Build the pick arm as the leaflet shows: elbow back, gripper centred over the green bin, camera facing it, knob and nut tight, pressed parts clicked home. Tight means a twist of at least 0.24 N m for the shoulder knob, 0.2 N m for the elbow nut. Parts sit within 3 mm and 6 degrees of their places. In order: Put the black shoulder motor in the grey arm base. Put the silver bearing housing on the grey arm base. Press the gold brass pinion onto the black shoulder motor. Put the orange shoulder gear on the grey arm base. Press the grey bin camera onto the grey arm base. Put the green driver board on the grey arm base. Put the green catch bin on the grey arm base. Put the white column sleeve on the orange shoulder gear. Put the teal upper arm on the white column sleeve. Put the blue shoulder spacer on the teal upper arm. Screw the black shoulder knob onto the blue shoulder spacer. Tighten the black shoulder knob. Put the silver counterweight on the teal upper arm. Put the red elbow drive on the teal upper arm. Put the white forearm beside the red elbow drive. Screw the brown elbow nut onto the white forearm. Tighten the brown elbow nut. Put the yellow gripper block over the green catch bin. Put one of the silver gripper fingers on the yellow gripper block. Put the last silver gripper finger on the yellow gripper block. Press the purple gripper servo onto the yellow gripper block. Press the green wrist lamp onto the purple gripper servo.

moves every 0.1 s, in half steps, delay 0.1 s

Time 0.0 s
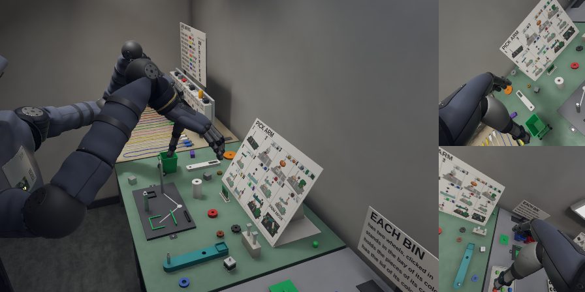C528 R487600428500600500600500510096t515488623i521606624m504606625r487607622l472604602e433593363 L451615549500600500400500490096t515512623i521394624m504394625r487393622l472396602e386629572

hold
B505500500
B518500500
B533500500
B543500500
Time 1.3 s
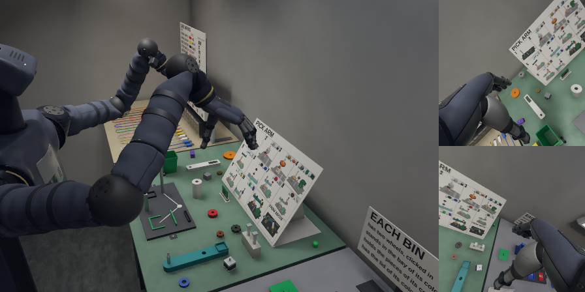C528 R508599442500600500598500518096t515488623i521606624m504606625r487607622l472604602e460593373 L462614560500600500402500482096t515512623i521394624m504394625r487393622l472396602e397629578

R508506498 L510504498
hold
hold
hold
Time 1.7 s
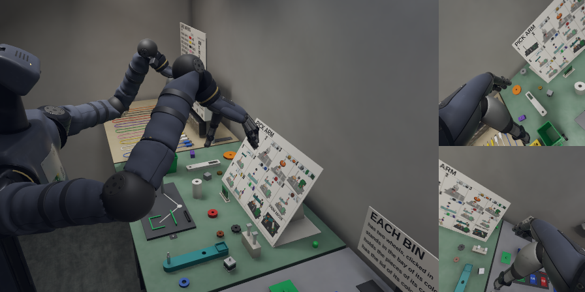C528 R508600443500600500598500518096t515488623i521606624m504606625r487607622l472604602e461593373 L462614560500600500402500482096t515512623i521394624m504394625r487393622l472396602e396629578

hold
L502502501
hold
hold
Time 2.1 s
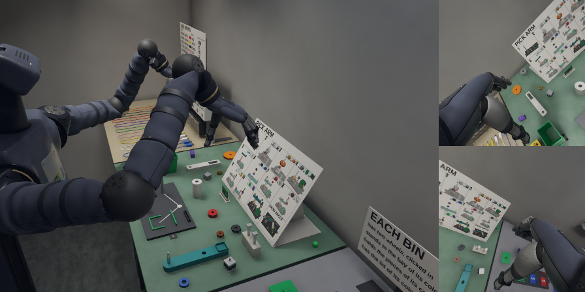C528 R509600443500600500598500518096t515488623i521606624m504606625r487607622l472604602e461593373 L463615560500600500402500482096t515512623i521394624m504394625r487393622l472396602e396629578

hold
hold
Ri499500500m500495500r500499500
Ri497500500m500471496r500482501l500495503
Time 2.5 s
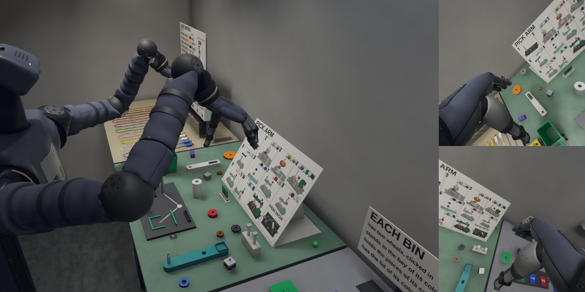C528 R509600443500600500598500518096t515488623i521606624m504605625r487607622l472604602e461593373 L463615560500600500402500482096t515512623i521394624m504394625r487393622l472396602e396629578

Ri495500500m501446477r501452490l503467506
Ri495500500m502447460r502437461l507440489
Rm502468455r502455449l507442460
Rm501489470r501481459l502469454
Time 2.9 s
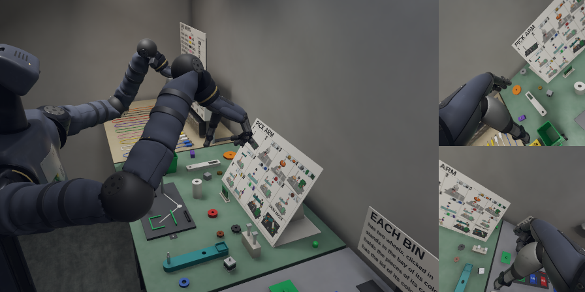C528 R509600443500600500598500518073t515488623i516605624m506546588r489542588l478545592e461593373 L463614560500600500402500482096t515512623i521394624m504394625r487393622l472396602e396629578

Rl501494468
Rr501500496l501501491
Rr501500498l501500498
Rr500500498l501500498
Rr500500498l500500498
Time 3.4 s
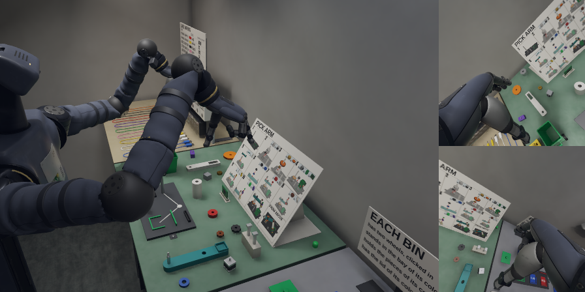C528 R509600443500600500598500518072t515488623i515605624m506544574r490540568l479539560e461593373 L463614560500600500402500482096t515512623i521394624m504394625r487393622l472396602e396629578

Rr500500498
Rr500500498l500500499
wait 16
L498496500
L488480503e493482506
L474462504500502500500e480466513
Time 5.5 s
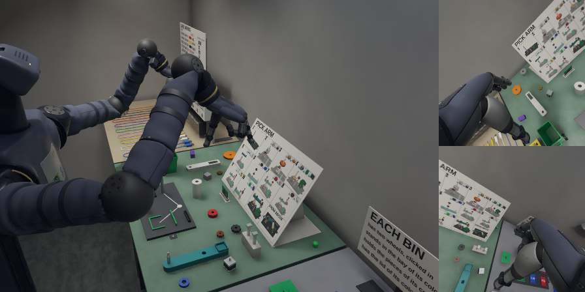C528 R509600443500600500598500518072t515488623i515605624m506544574r490540567l479539559e461593373 L462613561500600500402500482096t515512623i521394624m504394625r487393622l472396602e396628579

L447460511500504500500e444456526
L419468515500506500500e402454536
L404482521500508500500e382466530
L401492524500508500500e377478519
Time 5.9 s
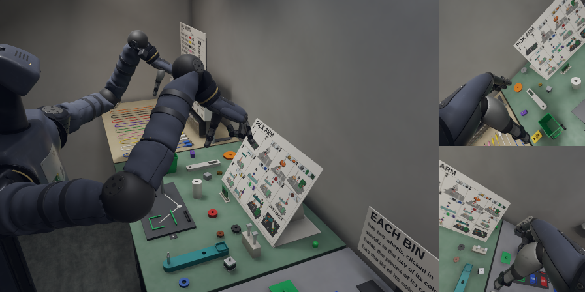C528 R509600443500600500598500518072t515488623i515605624m506544574r490540567l479539559e461593373 L446606564500600501401500486096t515512623i521394624m504394625r487393622l472396602e378619585

L405498525498508500500e365472511
L410500521498506500500e344458494
L429506513500506500500e348442476
L452514507e380450471
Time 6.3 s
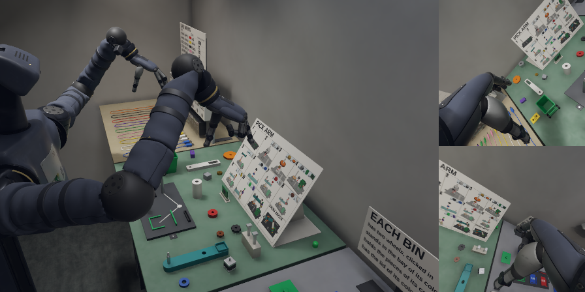C528 R509600444500600500598500518072t515488623i515605624m506544574r490540567l479539559e461593373 L429606568500600500400500490096t515512623i521394624m504394625r487393622l472396602e346610584

L478512503e438472480
hold
hold
hold
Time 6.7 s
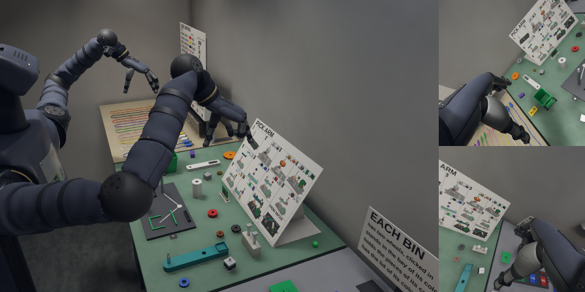C528 R509600443500600500598500518072t515488623i515605624m506544574r490540567l479539559e461593373 L425608569500600500400500492096t515512623i521394624m504394625r487393622l472396602e338606581

hold
hold
hold
hold
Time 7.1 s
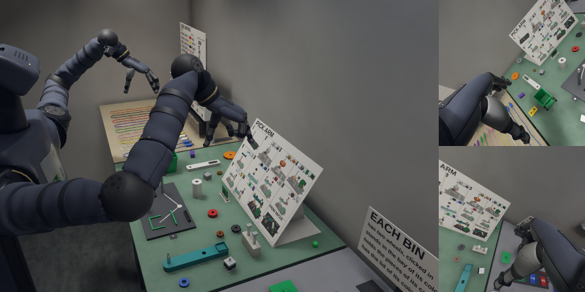C528 R509600443500600500598500518072t515488623i515605624m506544574r490540567l479539559e461593373 L425608569500600500400500491096t515512623i521394624m504394625r487393622l472396602e338606581

hold
hold
hold
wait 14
R499502502502500501500
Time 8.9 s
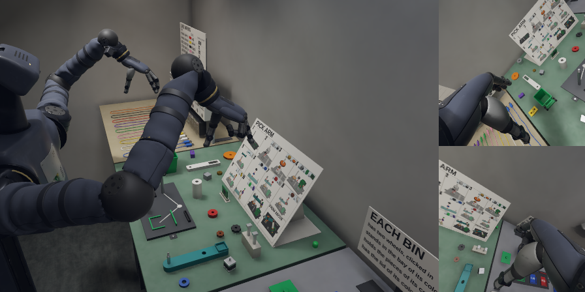C528 R509600443500600500598500518072t515488623i515605624m506544574r490540567l479539559e461593373 L425608569500600500400500491096t515512623i521394624m504394625r487393622l472396602e338606581

R498504509505498503500
R496510517510498506500
R492516527516498508500e504512501
R488518536524496513500e503512497
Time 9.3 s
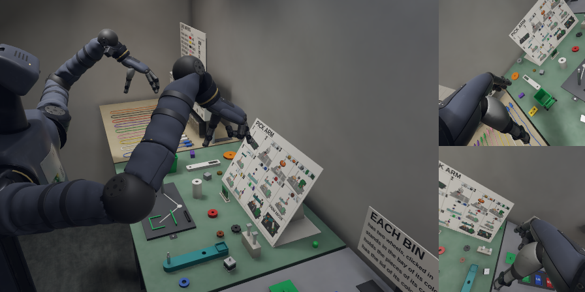C528 R508602448496600507598503520072t515488623i515605624m506544574r490540567l479539559e461595374 L425608569500600500400500491096t515512623i521394624m504394625r487393622l472396602e338606581

R484518545529496518500e503516497
R479520552534496523500e506524501
R475518559539496528500e506530499
R470514565545498534500e506534499
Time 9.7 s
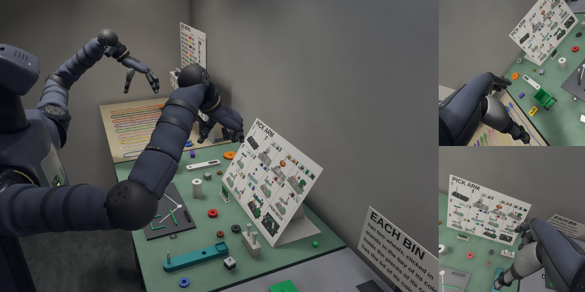C528 R502606460479593532596513525072t515488623i515605624m506544574r490540567l479539559e462599373 L425608569500600500400500491096t515512623i521394624m504394625r487393622l472396602e338606581

R464508566551502541500e505536495
R462498566555504549500e505540495
R462486565559506556500e505546497
R465472560562508563500e506548499
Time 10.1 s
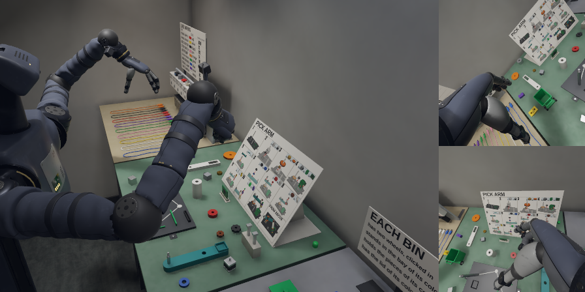C528 R493605476452560564588535532072t515488623i515605624m506544574r490540567l479539559e464608373 L425608569500600500400500491096t515512623i521394624m504394625r487393622l472396602e338606581

R473460550563510574500e503552495 Le496500499
R484448537565512581500e501554496
R500436525564512586500e500556498
R517428510564512590500e497550495
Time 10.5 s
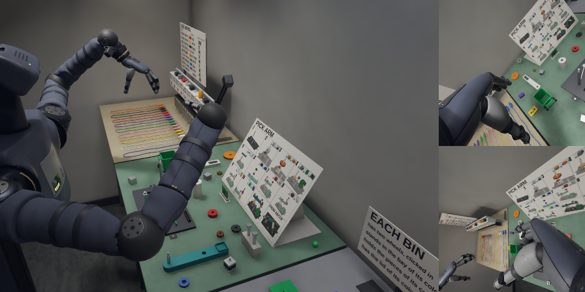C528 R490589486445482582557563552072t515488623i515605624m506544574r490540567l479539559e464619373 L425608569500600500400500491096t515512623i521394624m504394625r487393622l472396602e338606581

R534426494565512593500e494552493
R550428478563512594500e495548497
R566434466561510590500e494544499
R575442460559512585500e494538501
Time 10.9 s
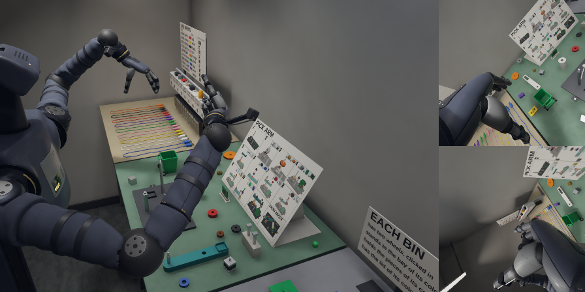C528 R501573481480426565523561576072t515488623i515605624m506544574r490540567l479539559e463628372 L425608569500600500400500491096t515512623i521394624m504394625r487393622l472396602e338606581

R578456457556514579500e494532501
R580470454551516576500e497524505
R577484459542516572500e497518507
R568502467533516568500e500510508
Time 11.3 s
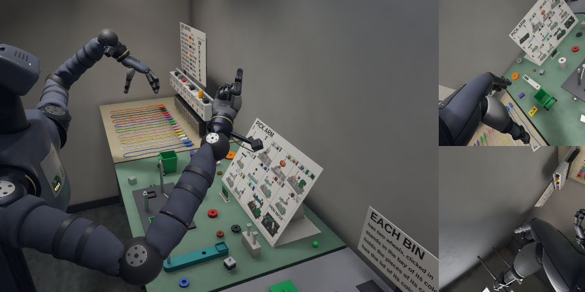C528 R520565471535412532504536593072t515488623i515605624m506544574r490540567l479539559e462633373 L425608569500600500400500491096t515512623i521394624m504394625r487393622l472396602e338606581

R558518476522516565500e500508508
R546534487511514565500e500508510
R537556499502510569500e503502512
R523574509493504567500e502500508
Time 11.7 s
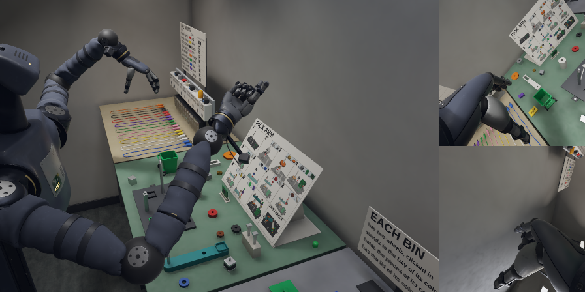C528 R533573467576437518499527596072t515488623i515605624m506544574r490540567l479539559e462634375 L425608569500600500400500491096t515512623i521394624m504394625r487393622l472396602e338606581

R511584510489500564500e501498506
R499596506483496566500e500498500
R492604500478494565500e499500496
R487608489476492565500e500494492
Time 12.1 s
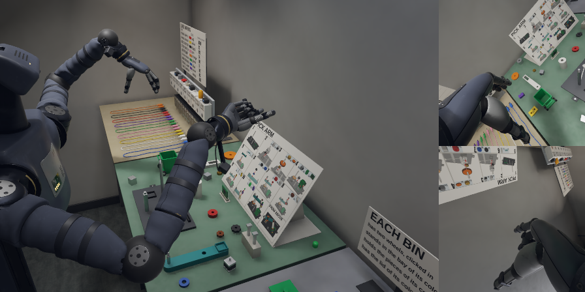C528 R534596469595482525482534592072t515488623i515605624m506544574r490540567l479539559e462634375 L425608569500600500400500491096t515512623i521394624m504394625r487393622l472396602e337606581

R482610477476492565500e498494484
R478608466478492565500 L500500500
R474602453480494562500
R472592443482496562500
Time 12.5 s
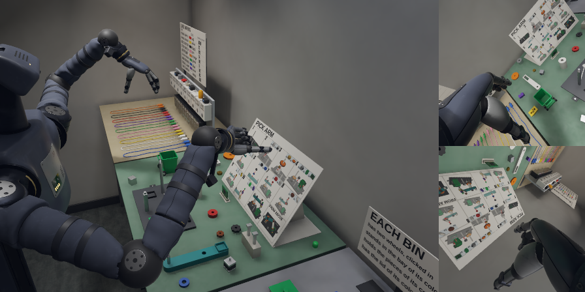C528 R529622462590532529460535585072t515488623i515605624m506544574r490540567l479539559e461634370 L425608569500600500400500491096t515512623i521394624m504394625r487393622l472396602e338606581

R473582437484496561500
R470572435487498557500e493490471
R470560433490500552500e490492467
R472546433491500549500e492492473
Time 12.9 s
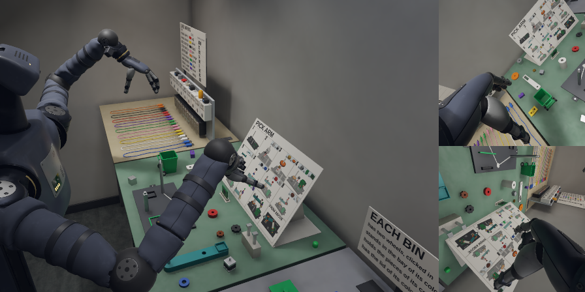C528 R521639448567569526446523581072t515488623i515605624m506544574r490540567l479539559e459633364 L425608569500600500400500491096t515512623i521394624m504394625r487393622l472396602e337606581

R471536437492500545500e492492475
R473526445495500538500e493492477
R476520450498502533500
R480516458499502529500
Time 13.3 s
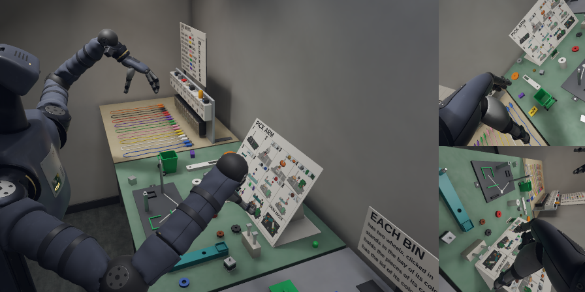C528 R514646435544587523441508580072t515488623i515605624m506544574r490540567l479539559e457632358 L425608569500600500400500491096t515512623i521394624m504394625r487393622l472396602e337606581

R481510465497500523500
R486506475498500517500
R491502481499500513500e498490490
R495502489e498492492
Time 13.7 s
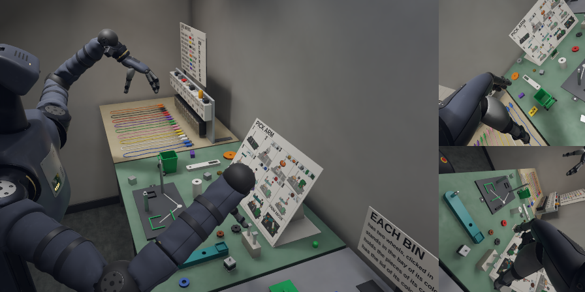C528 R510648429531592522440501580072t515488623i515605624m506544574r490540567l479539559e456632356 L425608569500600500400500491096t515512623i521394624m504394625r487393622l472396602e337606581

R497500497500500502500
hold
R500500500
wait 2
R500528500t500502501i500494502
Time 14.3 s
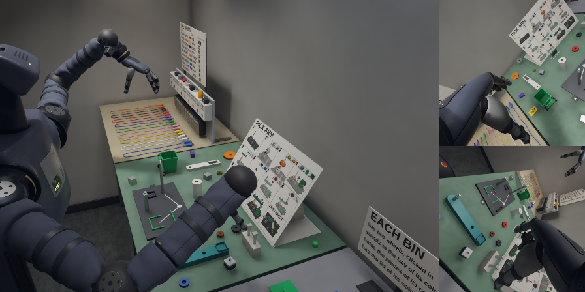C528 R510648429530593523440500580072t515488623i515605624m506544574r490540567l479539559e456632356 L425608569500600500400500491096t515512623i521394624m504394625r487393622l472396602e337606581

R502558500t500510502i500484502
R504578499t500512501i500484501
R504588499t500513501i500488500
R502592500i500491499
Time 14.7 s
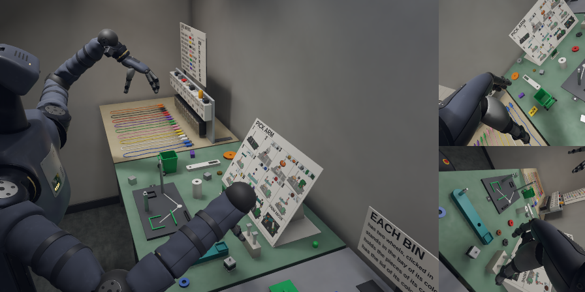C528 R510664429530593523440500580052t515499625i515588625m506544574r490540567l479539559e453639355 L425608569500600500400500491096t515512623i521394624m504394625r487393622l472396602e337606581

R502586500500500500500i500490500
R500570500t500503498i500495500e492522500
R498550500t500507499i500496500
R498526500t500510500i500498500
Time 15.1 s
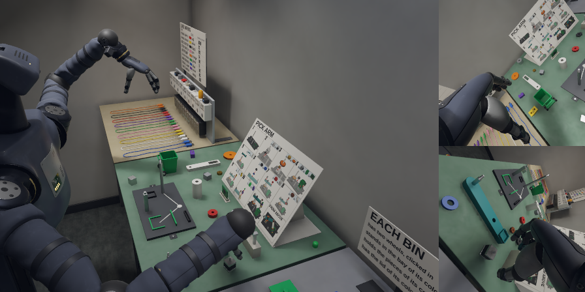C528 R510680429530593523440500580041t515506625i515580625m506544574r490540567l479539559e451645355 L425608569500600500400500491096t515512623i521394624m504394625r487393622l472396602e337606581

Rt500503500i500495500
R500500500t501516499i502481497m500500498r500501498l500500498
Rt500503500i499500500m501500500r500500499l501500500
R500502498t499500500i500503500l500500501
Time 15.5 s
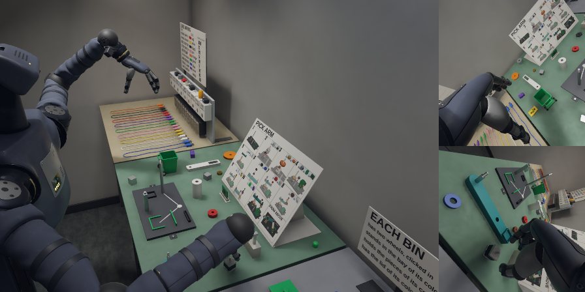C528 R510681429530593523440500580022t516519624i516568624m506544573r490540565l479539558e451646355 L425608569500600500400500491096t515512623i521394624m504394625r487393622l472396602e337606581

R501516498t499497500i499510501m500500501r500500501l500500501
R503530495t500499500
R505538497499500502500
R503540497
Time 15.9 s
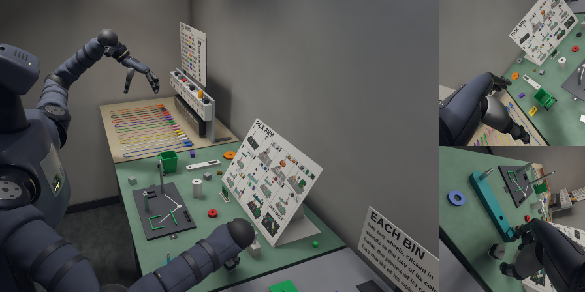C528 R511686428530593522440500580030t515515624i515578625m506543574r490540566l479539559e450648355 L425608569500600500400500491096t515512623i521394624m504394625r487393622l472396602e337606581

R500536498500500500500
R499528496
R500516498
hold
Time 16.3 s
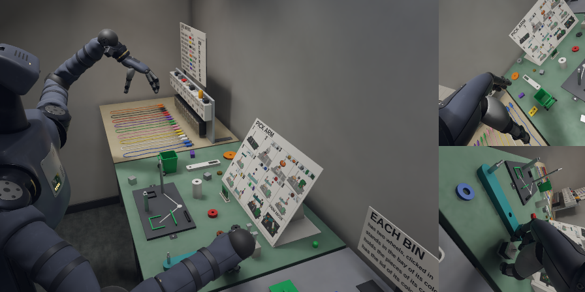C528 R511693427529593522440500580030t515515624i515578625m506543574r490540566l479539559e450650356 L425608569500600500400500491096t515512623i521394624m504394625r487393622l472396602e337606581

hold
hold
Rt500506500i500495500
hold
Rt500506500
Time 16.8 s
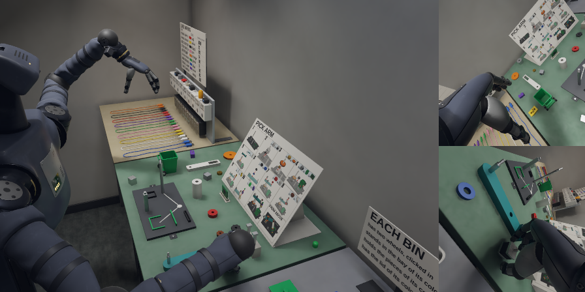C528 R511693427529593522440500580025t515519625i515574625m506543574r490540566l479539559e450650356 L425608569500600500400500491096t515512623i521394624m504394625r487393622l472396602e337606581

Rt500505500i500496500
Rt500504500i500496500
Rt500504500
Rt500504500i500496500
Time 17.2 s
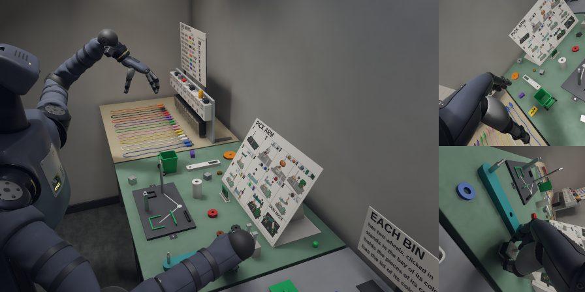C528 R511693428530593522440500580018t515524625i515570625m506543574r490540566l479539559e450650356 L425608569500600500400500491096t515512623i521394624m504394625r487393622l472396602e337606581

Rt500505500i500496500
Rt500505500
Rt500505500
Rt500504499i500496499
Rt500510497i501490498m500500497r500500497l500501498
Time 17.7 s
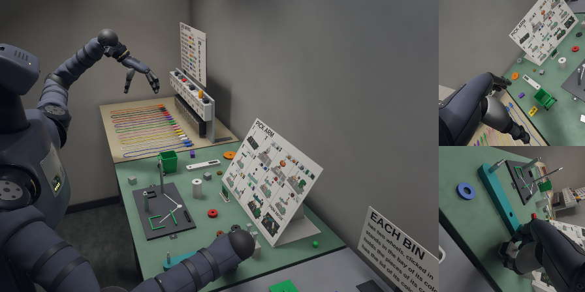C528 R511693427530593522440500580013t515528625i515568625m506543574r490540566l479539559e450650356 L425608569500600500400500491096t515512623i521394624m504394625r487393622l472396602e337606581

Rt501516494i502484495l501500497
Rt501516495i502483495m500500497r500500497l501501497
Rt501516495i502483495m500500497r500500497l501501498
R498486500m500500497r500500497l501500498
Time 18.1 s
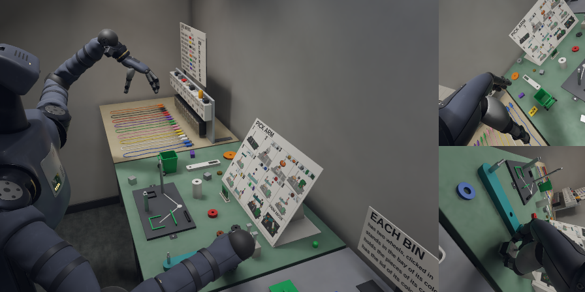C528 R511693427529593522440500580011t515529624i515567625m506544570r490540562l479540556e450650356 L425608569500600500400500491096t515512623i521394624m504394625r487393622l472396602e337606581

R498460500m500500497r500500497l500500498
R484436510500502500500m500500497r500500497l500500498
R458426524
R435436538500504500500m500500497r500501497l500501498e494480473
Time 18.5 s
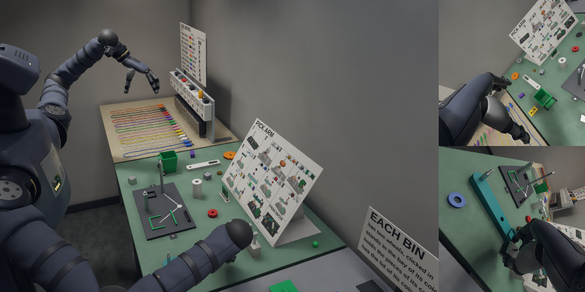C528 R505679431530593522442500581011t515529624i515567625m506544567r490540559l479540554e450647353 L425608569500600500400500491096t515512623i521394624m504394625r487393622l472396602e337606581

R421456548500506500500e490490476
R410478552500506500500m500500497l500501498
R404490556500506500500
R403500560502506501500m500501498r499501499
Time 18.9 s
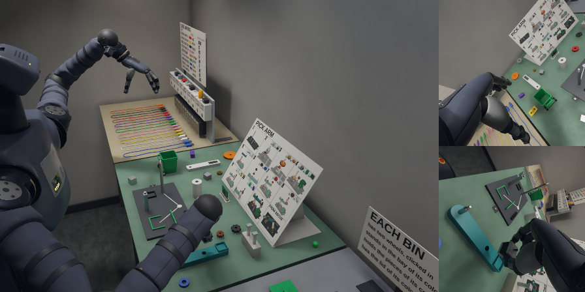C528 R488675441531593520445501584011t515529624i515567625m506544564r490541557l478541552e447646349 L425608569500600500400500491096t515512623i521394624m504394625r487393622l472396602e337606581

R406504563502506501500
R411506568500506502500
R419502573500506500500m500501500r500502499
R422502578500506500500
